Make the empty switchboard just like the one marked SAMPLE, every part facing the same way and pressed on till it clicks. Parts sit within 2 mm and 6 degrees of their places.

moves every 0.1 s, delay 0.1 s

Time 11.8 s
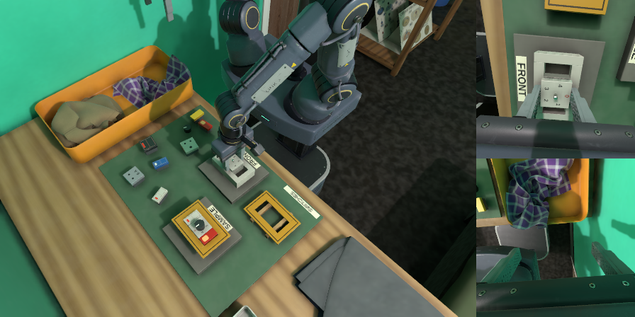C557 R437654489500600500432500574110e497590539 L496703377500600500425500434044e548589397

hold
hold
L501502500
L501501500
hold
hold
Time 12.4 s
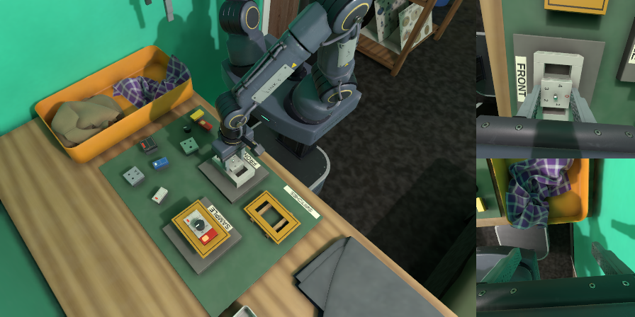C557 R437654489500600500433500574110e497590539 L496703377500600500425500434043e548589397

L501499500
hold
hold
hold
L501500500500500500515
L501500500500500500514
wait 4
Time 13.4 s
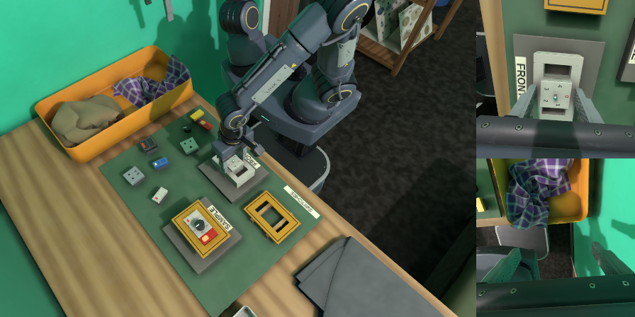C557 R437654489500600500432500574110e497590539 L496703377500600500425500434057e548589397

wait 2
L501489502
L500479505500501500500
L495471513500507500500
L489470522500513500500
L484479531500521500500
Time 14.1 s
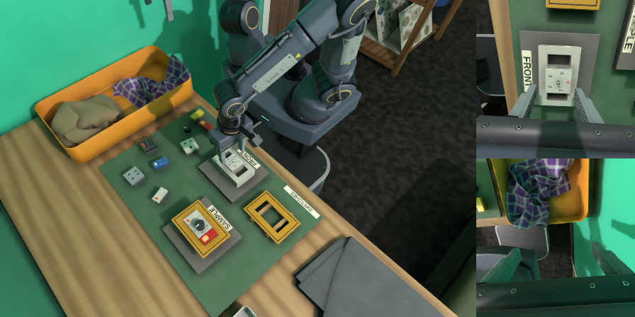C557 R437654489500600500432500574110e497590539 L494692382500600500419500442057e554587400

L482490536500527500500
L482497534500530500500
L483498530500530500500
L484499528500530501500
L484500528500531501500
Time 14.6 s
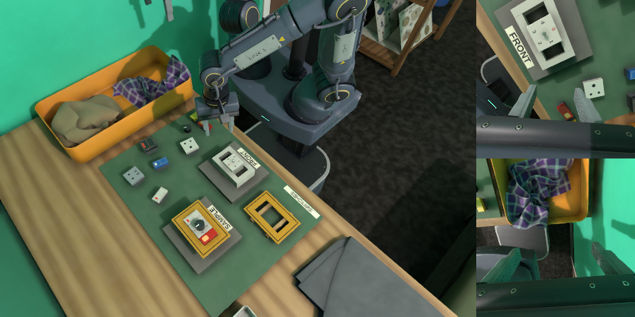C557 R437654489500600500432500574110e497590539 L484690400500600500400500493057e549587403

L485499528500530500500
L486499530501530500500
L485503531501529500500
L483509532500529500500
L487518524500525500500
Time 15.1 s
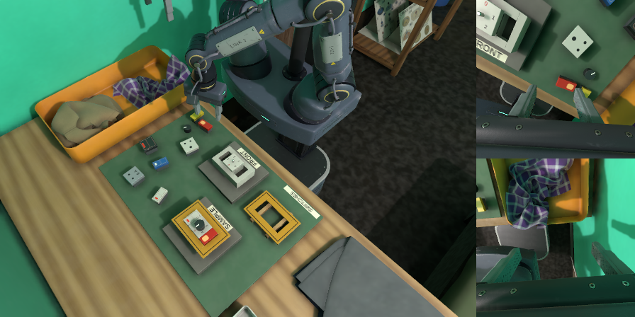C557 R437654489500600500432500574110e497590539 L475691416500600500412501547057e539590405

L494525513500519501500
L499523505500510501500
L500517501
L501509499500500500500
hold
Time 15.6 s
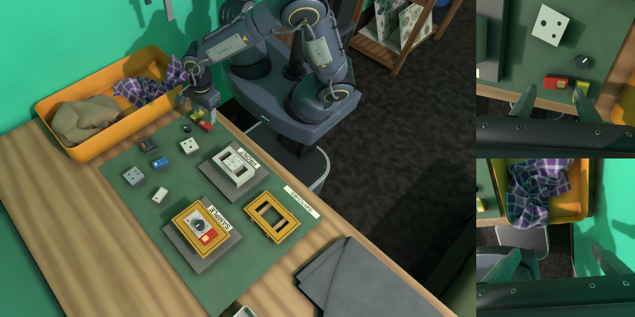C557 R436654489500600500432500574110e497590539 L473702419500600500422500562057e531593405

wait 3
L501499500500500500495
hold
hold
L502499500500500500505
hold
hold
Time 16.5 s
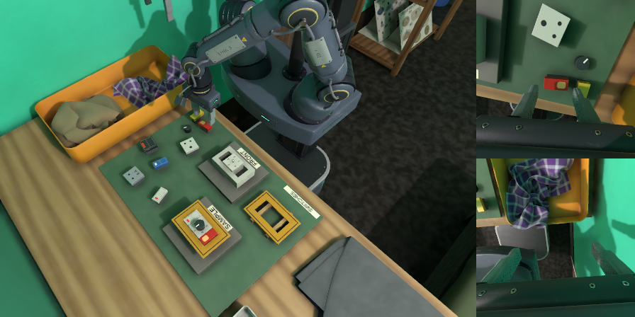C557 R436654489500600500432500574110e497590539 L473702419500600500422501562052e531593405

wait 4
L501500500
hold
hold
hold
L501507500
L500513501
L500516501
L500514501
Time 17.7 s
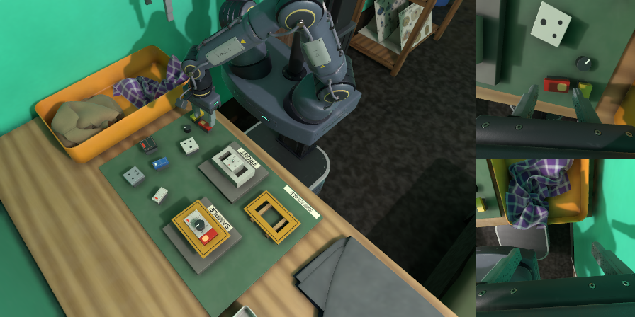C557 R436654489500600500432500574110e497590539 L473706419501600500422501562052e528595405

L501511500
L502509500
hold
hold
hold
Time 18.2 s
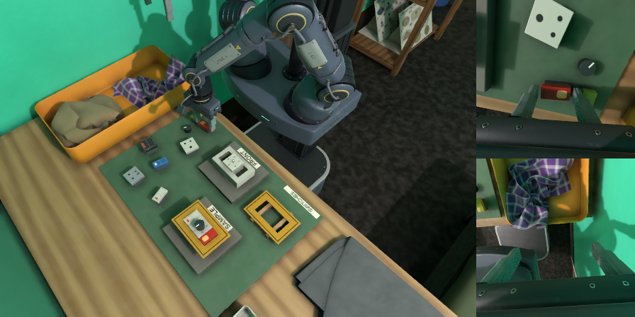C557 R436654489500600500432500574110e497590539 L473710420500600500422501562052e526596405

L501500500501500500460
L501500500501500500460
L501499500500500501460
hold
L502499500500500500460
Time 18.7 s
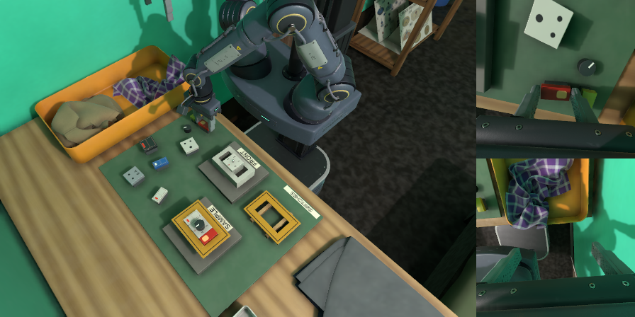C557 R436654489500600500432500574110e497590539 L473710420500600500422500562044e526596405

L501500500500500500490
L501500500500500500490
L501500500500500500490
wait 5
L501489500
L500477501500499500500
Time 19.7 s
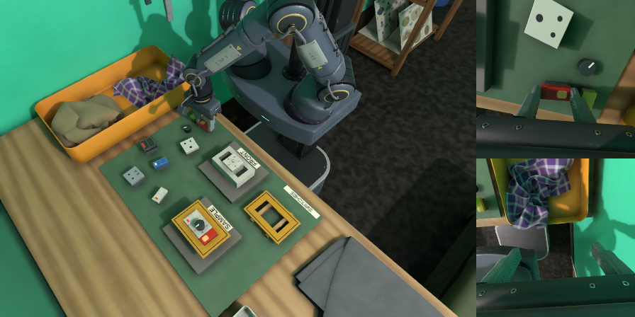C557 R436654489500600500432500574110e497590539 L473710419500600500422500562043e527596405

L500461500500494500500
L503451497500488500500
L511455486500480500500
L519465473500473500500
L524482465500470500500
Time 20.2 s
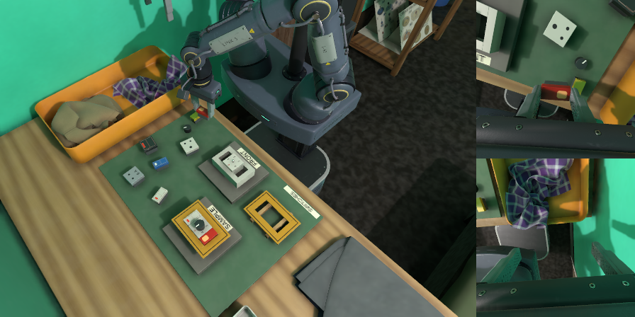C557 R436654490500600500432500574110e497590539 L475689415500600500409500542043e543588405

L526495462500470500500
L525500460500470499500
L525499458500468500500
L526498460500468500500
L528498461499469500500
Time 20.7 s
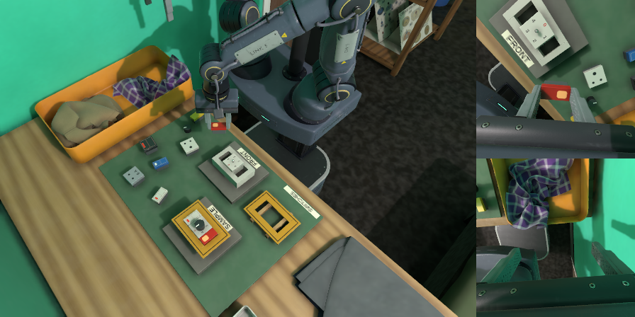C557 R436654489500600500432500574110e497590539 L488686394499600501401500485043e556586402

L528499460499470499500
L526501460500471499500
L521508464500475500500
L514515474499483500500
L507518485499491500500
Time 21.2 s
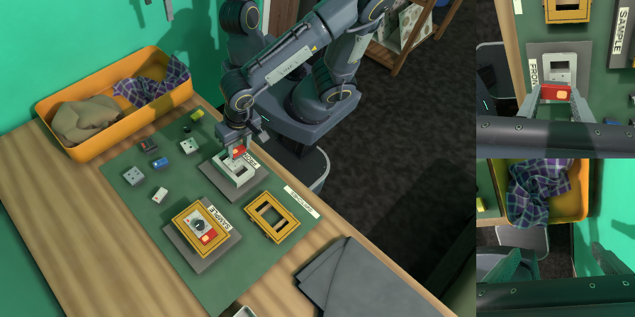C557 R437653489500600500432500574110e497590539 L501688374500600501421500438043e560586399

L502517494
L500510499500500500500
hold
hold
hold
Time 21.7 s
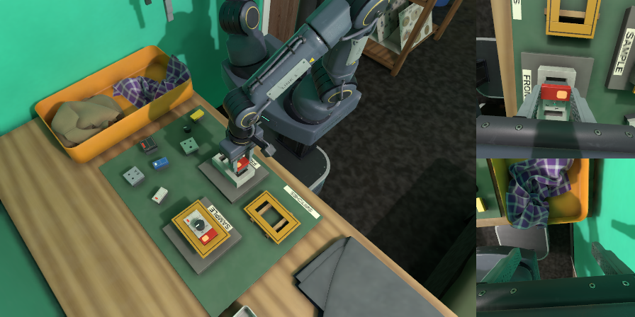C557 R437654489500600500432500574110e497590539 L502694371500600500424500434043e557587398

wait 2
L501500500
L501501499
L500503500
L500504500
L500505500
L501505500
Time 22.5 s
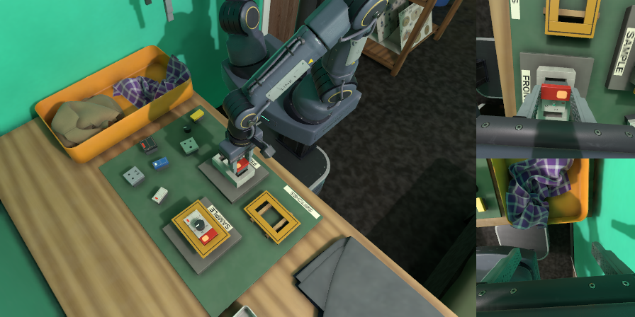C557 R437654489500600500432500574110e497590539 L501696371500600500424500435043e556588397

L501504501
L501504501
L501504500
L501504500
L501504500500499500500
